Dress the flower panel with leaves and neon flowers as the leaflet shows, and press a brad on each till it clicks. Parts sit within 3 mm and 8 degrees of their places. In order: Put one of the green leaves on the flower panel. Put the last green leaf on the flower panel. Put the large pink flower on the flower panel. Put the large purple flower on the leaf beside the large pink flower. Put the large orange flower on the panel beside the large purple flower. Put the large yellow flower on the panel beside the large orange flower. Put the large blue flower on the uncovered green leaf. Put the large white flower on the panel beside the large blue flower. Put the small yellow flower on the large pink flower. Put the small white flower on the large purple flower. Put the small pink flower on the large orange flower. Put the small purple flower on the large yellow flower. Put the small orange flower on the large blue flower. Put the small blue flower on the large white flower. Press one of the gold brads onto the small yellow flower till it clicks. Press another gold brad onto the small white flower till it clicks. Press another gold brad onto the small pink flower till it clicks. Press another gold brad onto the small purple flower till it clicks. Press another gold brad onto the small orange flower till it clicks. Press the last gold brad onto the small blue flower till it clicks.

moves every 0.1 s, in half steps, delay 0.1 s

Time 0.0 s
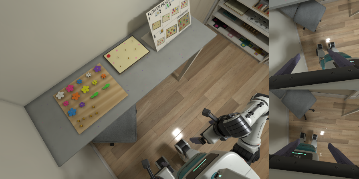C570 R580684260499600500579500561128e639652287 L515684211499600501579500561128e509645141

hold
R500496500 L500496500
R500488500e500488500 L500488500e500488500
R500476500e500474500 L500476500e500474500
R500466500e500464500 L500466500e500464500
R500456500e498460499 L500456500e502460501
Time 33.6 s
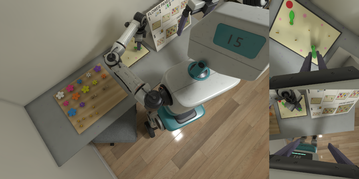C570 R567640384499600500590500543128e631607400 L502719417499600500515501599022e464662352

L500510504
L500506500500500500500
L498502499
hold
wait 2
L500502500
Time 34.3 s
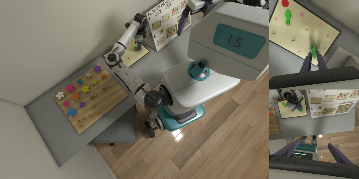C570 R567640384499600500590500543128e631607400 L502721418499600500516500599022e465664352

L498506499
L498508499
L500506500
L500506500
L500508500
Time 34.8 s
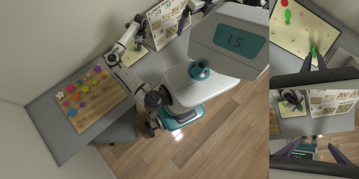C570 R567640384499600500590500543128e631607400 L502723418499600500516500599022e465664352

L500508500
L500506500
hold
hold
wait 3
L500508500
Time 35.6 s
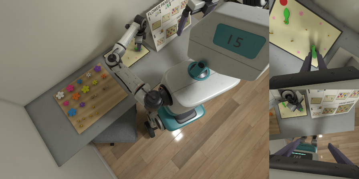C570 R567640384499600500590500543128e631607400 L502724418499600500516500599022e465665352

L501516498
L501516498
L500512500500500500515
L500506500500500500512
hold
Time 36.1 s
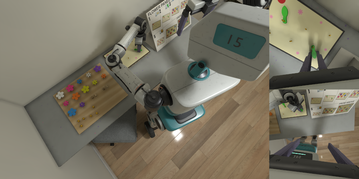C570 R567640384499600500590500543128e631607400 L502727418499600500516500599022e465666352

hold
hold
hold
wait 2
L500482500
L496462498500498500530
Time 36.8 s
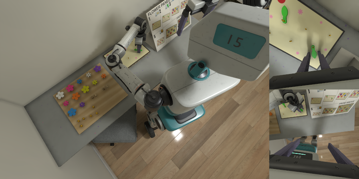C570 R567640384499600500590500543128e631607400 L502727417499600500516500599034e465667352

L478452486500494500500
L454456470498492499500
L429474453498490499500
L413488444500488500500
L407498442500488500500
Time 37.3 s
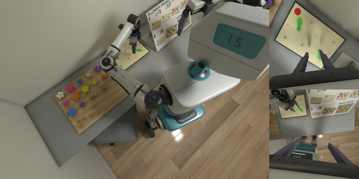C570 R567640384499600500590500543128e631607400 L490717410499600500509500600061e458662345

L409500442498488499500
L410500440498488499500
L410500440499488502500
L410500440499488502500e471494425
L407500442498490499500
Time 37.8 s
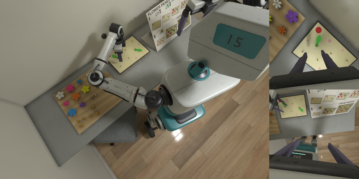C570 R567640384499600500590500543128e631608400 L462717392499600500497500600064e443663320

L408500440498490499500
L410502440499488502500
L410500440499488502500
L409500442500488500500
L409500442500488500500
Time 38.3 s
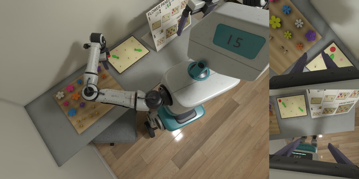C570 R567640384499600500590500543128e631608400 L440717378499600500487500599064e439663305

L407500442499488502500
L408500440497490501500
L408502440497490501500
L410502440499488502500
L409500442500488500500
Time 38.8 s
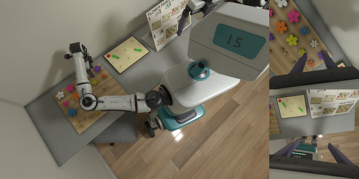C570 R567640384499600500590500543128e631608400 L415717362500600499477501597064e439663293

L409498442500488500500
L409498442499488502500
L407498442501488503500
L407500442501488503500
L416506447499488502500
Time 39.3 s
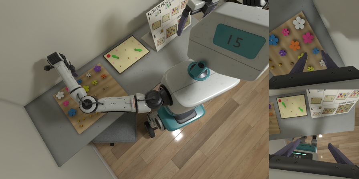C570 R567640384499600500590500543128e631608400 L390717346500600500466500594064e439663290

L431512458499490502500
L453516472498492504500
L474518485
L488512493
L496504500499498502500
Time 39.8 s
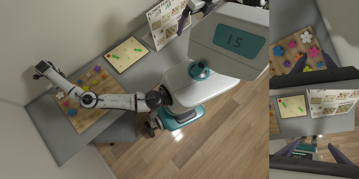C570 R567640384499600500590500543128e631608400 L376721337500600500459500591064e439662296

L499500502
hold
hold
L501514503
L503526503500498500500
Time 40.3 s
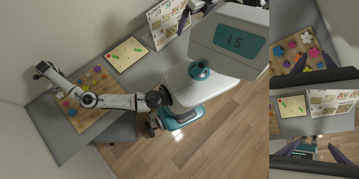C570 R567640384499600500590500543128e631608400 L376721337499600499459500591064e439663296

L503526503
L502518501
L500510500
L500504500
hold
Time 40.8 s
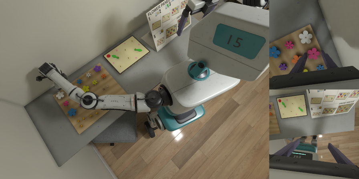C570 R567640384499600500590500543128e631608400 L377726337499600499458500591064e439665295

hold
L500500500500500500480
hold
hold
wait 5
L500482500
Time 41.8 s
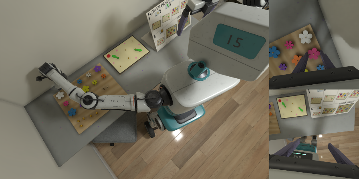C570 R567640384499600500590500543128e631608400 L377726337499600499458500591053e439665295

L506462502500502500500
L527460513500516500500
L554470527500530500500
L578484537500536500500
Re500502500 L592494543499536497500e502496464
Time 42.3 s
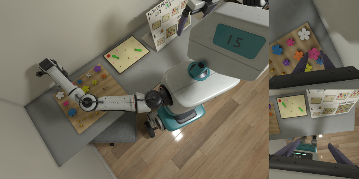C570 R567640384500600500590500543128e631608400 L385718341498600500472500596053e439663288

L595498547499536497500
L597500547502536496500
L597502547502536496500
L595500547499536497500
L595500547499536497500
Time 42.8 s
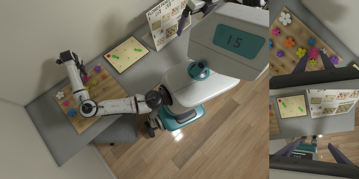C570 R567640384500600500590500543128e631608400 L408718352498600500502500600053e439663285

L595502547501536498500
L595502547501538498500
L594500546501538498500
Re501500498 L594500546499536497500e498496540
L594500546499536497500
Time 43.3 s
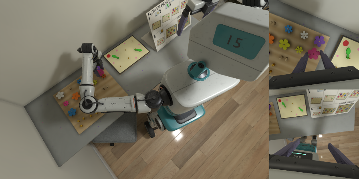C570 R567640384500600500590500543128e631608400 L434718365498600500537500593053e439664291

L593500548501536498500
L592502545501536498500
L585504540500536500500
L572506535500534500500
L549512523501526498500
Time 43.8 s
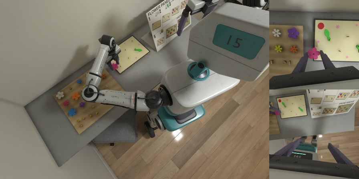C570 R567640384500600500590500543128e631608399 L459718377499600500566501575053e439664306

L528516512501516498500
L511514505501508498500
L503510503
hold
L500502500
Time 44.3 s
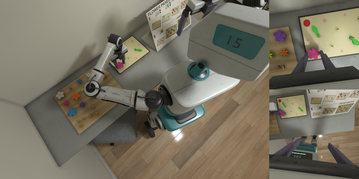C570 R567640384499600500590500543128e631608399 L466722380500600500576500565053e440665310

hold
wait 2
L500504500
L500506500
L500508500
L500508500
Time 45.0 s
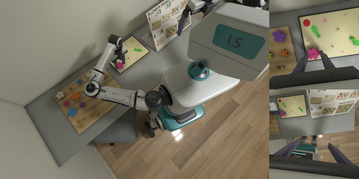C570 R567640384499600500590500543128e631608399 L466723380500600500576500565053e440665310

L500508500
L500508500
L498508499
L498508499
hold
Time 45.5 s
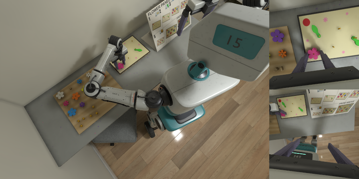C570 R567640384499600500590500543128e631608399 L466725380500600500576500565053e440666310

L500502500
hold
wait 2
L500506500
L500512500500500500514
L500510500500500500510
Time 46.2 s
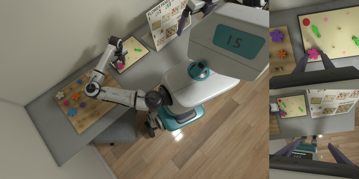C570 R567640384499600500590500543128e631608399 L466726380500600500576500565053e440667310

hold
hold
hold
hold
L500480500
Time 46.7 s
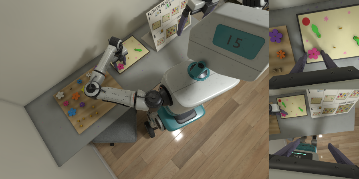C570 R567640384499600500590500543128e631608399 L466727380500600500576500565063e440667310

L498462499e498478499
L479456498
L454460496499498502500
L433474494500496500500
L421486493
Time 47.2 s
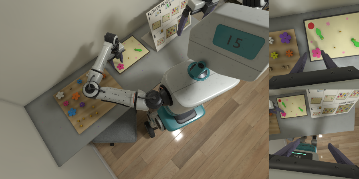C570 R567640384499600500590500543128e631608399 L460718380499600500575500566063e440663309

L412496493500498500500
L410498492
L411502491499496502500
L411504491
L420508490
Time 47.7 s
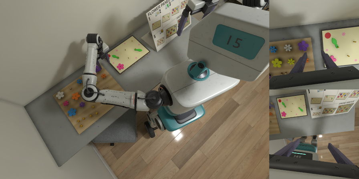C570 R567640384499600500590500543128e631608399 L436717378500600500573500568063e439663304

L434512492501498503500
L456516497501496503500
L477518499
L491512501
hold
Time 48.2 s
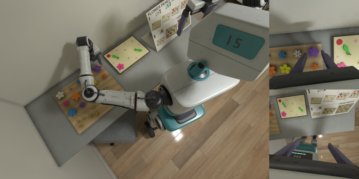C570 R567640384499600500590500543128e631608399 L423721376499600500572500569063e439664304

hold
hold
hold
L500514500500502500500
L501526498
L501526498
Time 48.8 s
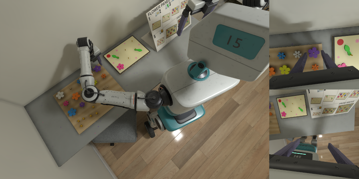C570 R567640384499600500590500543128e631608399 L423723376499600500573500569063e439664303

L500516500
L500510500
hold
L500502500
L499500502500500500481
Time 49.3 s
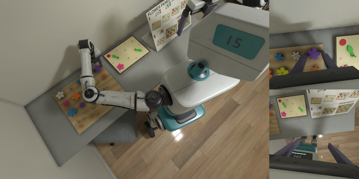C570 R567640384499600500590500543128e631608399 L423726376499600500573500569063e439666303

hold
L500500500
hold
hold
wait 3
L500480500
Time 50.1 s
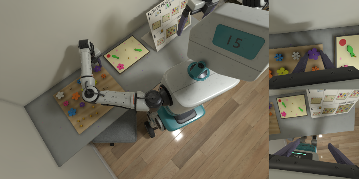C570 R567640384499600500590500543128e631608399 L423726376499600500573500569053e439666303

L504462502
L521458513500492500500
L540466528500484500500
L559478540498482499500
L570490545498482499500e508490542
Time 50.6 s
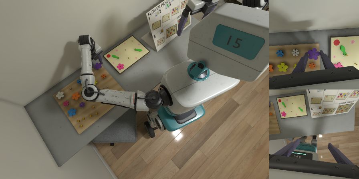C570 R567640384499600500590500543128e631608399 L427718379499600501568500573053e440664306

L574496546500480500500
L576500547503480499500
L577502550501482498500
L575502549501482498500
L566504543500480500500
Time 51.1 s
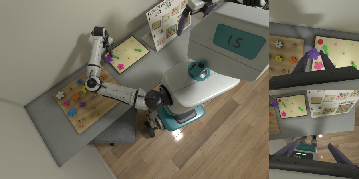C570 R567640384500600500590500543128e631607399 L449717393499600500553501585053e443663321

L556508537500482500500
L539514525501486498500
L522516514501492498500
L508514506
L501510503
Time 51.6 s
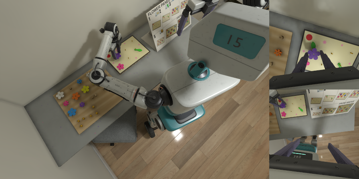C570 R567640384499600500590500543128e631607399 L461720400499600500541500591053e446664327

L500506500
hold
L500500500502498501500
hold
L500500500500500500500
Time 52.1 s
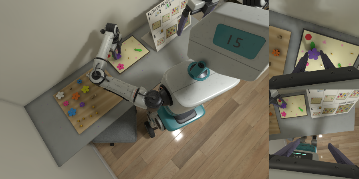C570 R567640384499600500590500543128e631607399 L461721400499600500541500591053e446664327

hold
hold
L500502500
L500504500
L500506500
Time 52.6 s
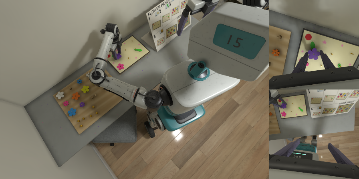C570 R567640384499600500590500543128e631607399 L461722400499600500541500591053e446665327

L497506501
L497506501
L500508500
L500508500
L500508500
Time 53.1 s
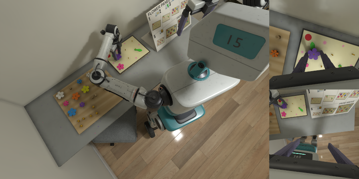C570 R567640384499600500590500543128e631607399 L460724401499600500541500591053e446665327

hold
hold
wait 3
L500508500
L500514500500500500514
L500510500500500500510
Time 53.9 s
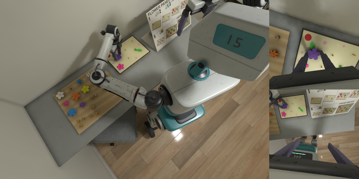C570 R567640384499600500590500543128e631607399 L460725401499600500541500591053e446666327

hold
hold
hold
hold
L500482500
L497464497
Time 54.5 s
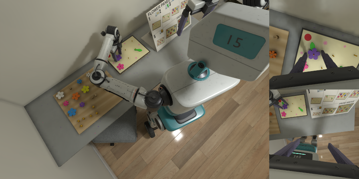C570 R567640384499600500590500543128e631607399 L460726401499600500541500591063e446666327

L483458480500498500500
L463464458500496500500
L447478441500494500500
L436490430498494499500
L431496426498496499500
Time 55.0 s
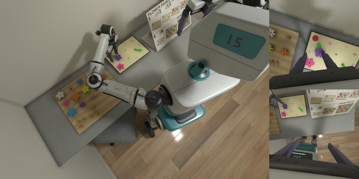C570 R567640384499600500590500543128e631608399 L453717393499600501538500592063e443663319

L431498426500496500500
L432500424499494502500
L432502424497494501500
L432502424498496499500
L432500424500494500500
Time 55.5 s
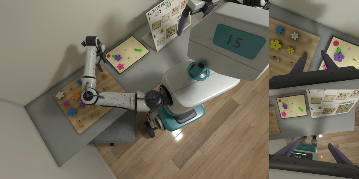C570 R567640384499600500590500543128e631608400 L433717370499600500534500594063e439664294

L432498424500494500500
L432500424500494500500
L432502424497496501500
L432500424497496501500
L434498425500494500500
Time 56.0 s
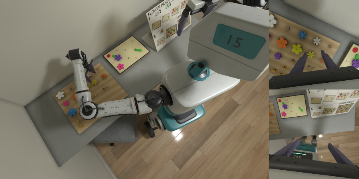C570 R567640384499600500590500543128e631608400 L416717351500600500529500596063e440664281

L434500425500494500500
L434500425499494502500
L436502425
L442506432499496502500
L450512444499494502500
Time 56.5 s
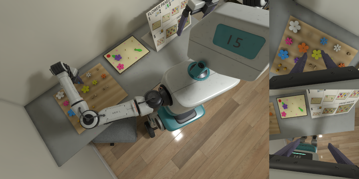C570 R567640384499600500590500543128e631608399 L398717331500600500525500597063e442663271

L465516464
L482518481500498500500
L492512492
hold
hold
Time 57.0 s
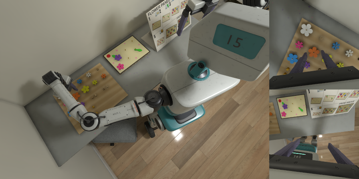C570 R567640384499600500590500543128e631608399 L390721322500600500522500598063e443663270

hold
hold
L502514501
L504528500500502500500
L503528499
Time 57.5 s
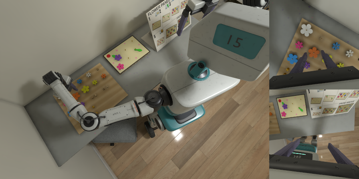C570 R567640384499600500590500543128e631607399 L390722322499600500522500598063e443663269

L500518500
L500510500
hold
L500502500
L500500500500500500481
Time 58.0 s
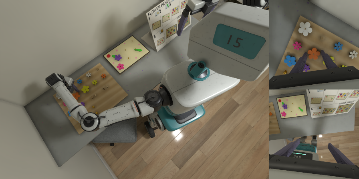C570 R567640384499600500590500543128e631607399 L390726322499600500523500597063e443664269

hold
L500500500
hold
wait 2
L500482500
L505464504
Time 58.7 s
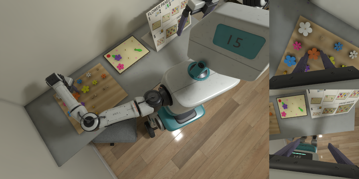C570 R567640384499600500590500543128e631607399 L390726322499600500523500597053e443664269

L522462520500510500500
L543470538499520502500
L563484552498524499500
L574494561499524497500
L578500567501522498500
